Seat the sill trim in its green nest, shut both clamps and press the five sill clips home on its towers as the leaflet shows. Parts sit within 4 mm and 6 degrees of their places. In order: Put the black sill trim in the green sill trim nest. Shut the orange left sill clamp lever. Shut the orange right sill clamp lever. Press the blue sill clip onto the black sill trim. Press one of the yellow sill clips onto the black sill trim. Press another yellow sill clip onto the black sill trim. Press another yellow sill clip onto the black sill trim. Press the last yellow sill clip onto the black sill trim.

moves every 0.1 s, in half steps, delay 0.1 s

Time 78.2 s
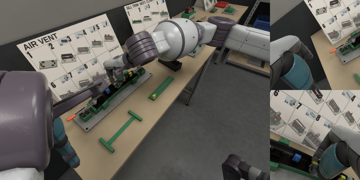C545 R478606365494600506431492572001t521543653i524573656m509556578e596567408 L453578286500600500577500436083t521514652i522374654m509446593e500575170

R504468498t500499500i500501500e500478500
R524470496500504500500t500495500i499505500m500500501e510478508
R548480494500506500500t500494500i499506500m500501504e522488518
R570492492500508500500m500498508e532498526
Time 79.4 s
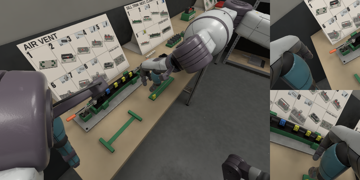C545 R518606358494600506442491581009t521537653i523579655m509554592e613554419 L453578286500600500577500436083t521514652i522374654m509446593e501575170

R540524494e512474502
R522516496e506484500
R506504498500502498500e500490500
Re496500498
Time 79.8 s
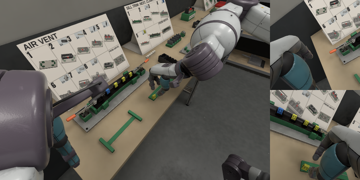C545 R525610357495600507444491582009t521537653i523579655m508554593e616548420 L453578286500600500577500436083t521514652i522374654m509446593e500575170

R498500500
hold
hold
hold
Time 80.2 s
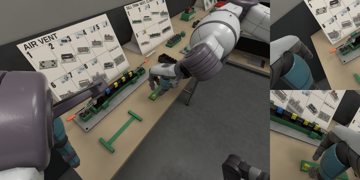C545 R525610357495600507444492583009t521537653i523579655m508554593e615549420 L453578286500600500577500436083t521514652i522374654m509446593e501575170

hold
R492510492
R486518486498498500500
R488526488
R494526496t500501500i500498500
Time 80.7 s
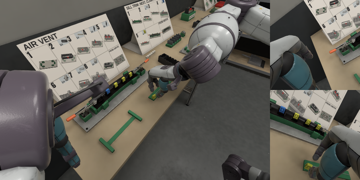C545 R523612355495600506444492582009t521537653i523579655m508554593e613550419 L453578286500600500577500436083t521514652i522374654m509446593e501575170

R500520498t500504500i500494500
R502510500
R500504500i501494500e500496500
Rt500503500i501494500
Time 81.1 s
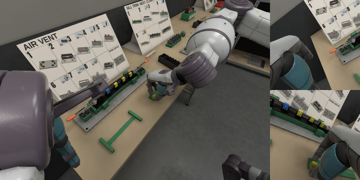C545 R523616355495600506444493582004t521540653i524575655m508554593e612553419 L453578286500600500577500436083t521514652i522374654m509446593e501575170

Rt500503500i501494500
R500498500t500504500i500494500
R502494500t501502499i501496498
R502486500t501508497i501491496m500500497
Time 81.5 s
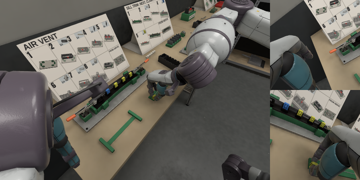C545 R522616355495600506444493582000t521541653i524570656m508554593e612552419 L453578286500600500577500436083t521514652i522374654m509446593e500575170

R500470500t502513495i503487494m500499496
R500460500t502514496
R500472500i502488496m500500496
Rm500500496
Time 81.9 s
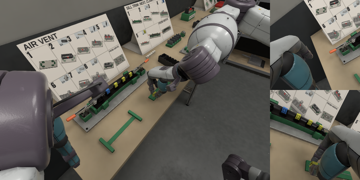C545 R523610355495600506444492582000t521543652i525567654m508554589e613549419 L453578286500600500577500436083t521514652i522374654m509446593e500575170

Rm500500496
Rm500500496
hold
R494496498m500500496
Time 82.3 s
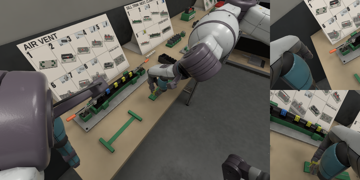C545 R523609355495600506444493582000t521544652i525567654m508554585e613549419 L453578286500600500577500436083t521514652i522374654m509446593e500575170

R472484494e484482488
R446470492500498500500m500500497
R422462489500494500500m500501498
R408466487500494500500
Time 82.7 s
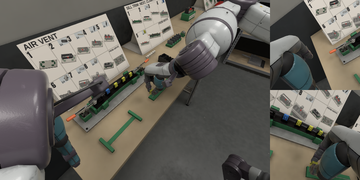C545 R517606354495600506443493582000t521544652i525567654m508554581e610546416 L453577286500600500577500436083t521514652i522374654m509446593e501574170

R400472487502494502500m500502498e444488458
R400478487502494502500e446486456
R398484487500494502500e444494452
R394486485500494502500e444494448
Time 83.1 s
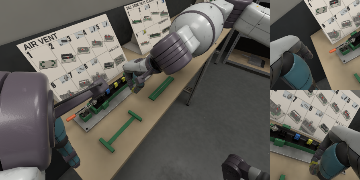C545 R497600351496600506439493579000t521544652i525567654m508556579e598544407 L453578286500600500577500436083t521514652i522374654m509446593e500576170

R396502483500494502500
R398506483500494504500
R416514487
R436516490502496504500e466510464
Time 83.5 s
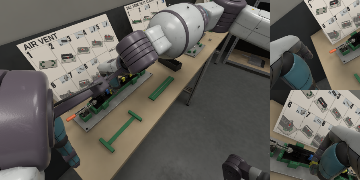C545 R475599347496600505436493577000t521544652i525567654m508556578e585545395 L453578286500600500577500436083t521514652i522374654m509446593e501574170

R456516494
R472512496
R486506498500498502500
hold
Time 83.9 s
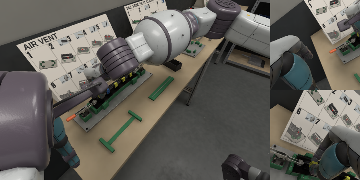C545 R464602346495600506435492576000t521544652i525567654m508556578e579547389 L453578286500600500577500436083t521514652i522374654m509446593e500575170

hold
R500500500500500502500
hold
hold
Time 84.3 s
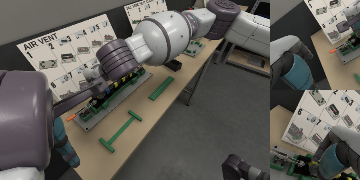C545 R463602346495600506434492575000t521544652i525567654m508556578e579547389 L453578286500600500577500436083t521514652i522374654m509446593e500575170

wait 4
R500504502
R498506506
R498508504
R500508502
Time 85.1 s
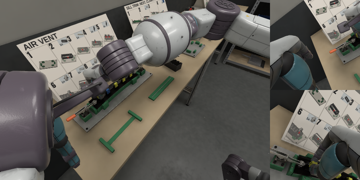C545 R463603346494600506434492575000t521544652i525567654m508556578e579548389 L453578286500600500577500436083t521514652i522374654m509446593e500576170

R502510500
R500512500
R500512500t504511497i502489496
R500512500
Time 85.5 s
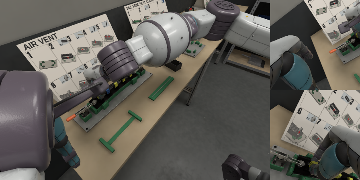C545 R463604346494600506435492575000t521545652i525568655m508556578e579549389 L453578286500600500577500436083t521514652i522374654m509446593e500575170

hold
hold
R500504500
R500496500
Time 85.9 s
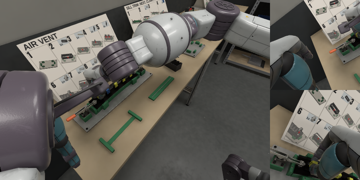C545 R463604346494600506435492575000t521545652i525569655m508556578e579549389 L453578286500600500577500436083t521514652i522374654m509446593e500576170

R500494498498502498500
R500492498496504498500
hold
hold
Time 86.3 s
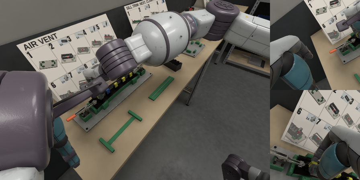C545 R463603346495600505436493576000t522543653i525569655m508556578e579548389 L453578286500600500577500436083t521514652i522374654m509446593e500576170

R500500500
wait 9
R500502502
R500506502
R500508500
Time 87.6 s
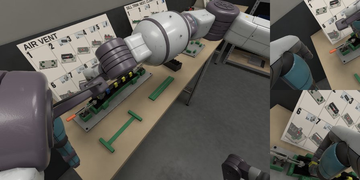C545 R463603346495600504436494576000t522543653i525569655m508556578e579549389 L453578286500600500577500436083t521514652i522374654m509446593e500576170

R500510500
R500510500e498498498
hold
hold
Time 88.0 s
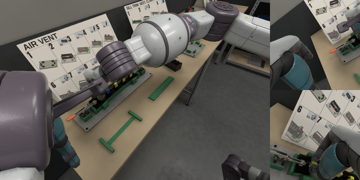C545 R463605346495600504436494576000t522543653i525569655m508556578e579549389 L453578286500600500577500436083t521514652i522374654m509446593e500576170

hold
R500506500500494500500
R500512500500490500500
R500516500500492500500
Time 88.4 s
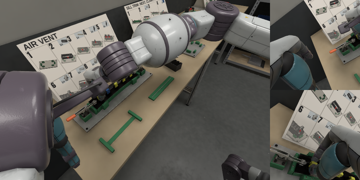C545 R463606346495600504434494575000t522543653i525569655m508556578e579549389 L453578286500600500577500436083t521514652i522374654m509446593e500575170

R500514500
R500514500
R500514500
R500514500
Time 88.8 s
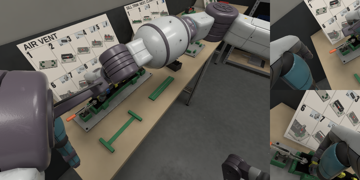C545 R463607346495600504432493573000t522543653i525570655m508556578e580551390 L454578286500600500577500436083t521514652i522374654m509446593e500575170

R500512500
R500506500
R500502500
R500496500
R500494500
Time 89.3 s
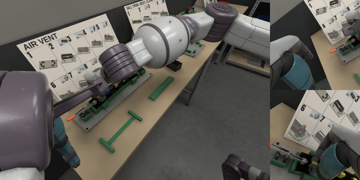C545 R463607346495600504432494573000t522543653i525570655m508556578e580551390 L453578286500600500577500436083t521514652i522374654m509446593e500576170

R500494500
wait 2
R500498498t502511497i502488496
R500500498t501505498i501495498
Rt501500500i500501500
R500496500t500499500
R500482500e502484498
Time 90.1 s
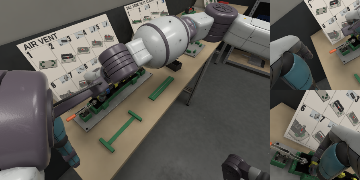C545 R463607346495600504432494573001t522542653i525571655m508556578e580551390 L453578286500600500577500436083t521514652i522374654m509446593e500575170

R504464502
R514448506500498500500t500499500i500501500
R530442512498496498500t500495500i499507500m500500502
R552434524498494498500t500491500i498510500m500497506e542462540
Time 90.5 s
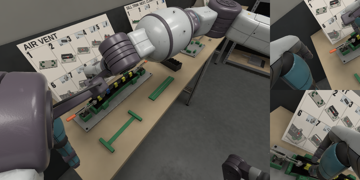C545 R465599347495600504431494572002t522541653i525571655m508556578e581547391 L453578286500600500577500436083t521514652i522374654m509446593e501575170

R572434534498494496500t500489500i498512499m500498510e560460554
R586438537498494496500t500488500i498512499m500497508e570466560
R592442537496494496500t499488500i498512500m500500507e578470561
R596450541496494496500t499488500i498512500m500501505e582478561 Le500502500
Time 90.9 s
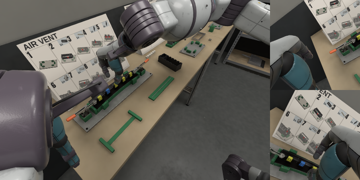C545 R481585353496600503428495569020t522529653i523585654m509553588e593539401 L453578286500600500577500436083t521514652i522374654m509446593e501575170

R594454543498494494500t500488500i499511500m500500503e584480557
R590454541498494494500t500488500i499511500m500501502e580480549
R584468537498494494500t501488500i500511500e574492544
R564472530498494496500t500488500i500511500m500501501e562492534
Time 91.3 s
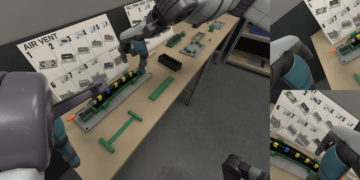C545 R501575362498600501425498566042t521514653i521599655m509554592e610535414 L453578286500600500577500436083t521514652i522374654m509446593e501575170

R548488522498496496500t500489500i500511500e546498524
R526494510t500489500i500511500
Rt500489500i500511500
Rt500488500i500511500
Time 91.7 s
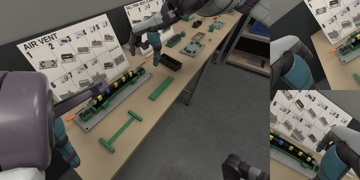C545 R509573366499600500423499564063t521501653i521613655m509555593e621534419 L453578286500600500577500436083t521514652i522374654m509446593e500576170

R498500500t500489499i500511499
Rt500491498i500510498
hold
hold
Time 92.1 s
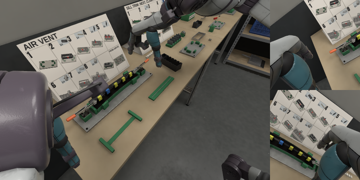C545 R509572366500600500423500564083t521488652i521627653m509555593e621534419 L453578286500600500577500436083t521514652i522374654m509446593e500576170

Ri501502500
hold
hold
hold
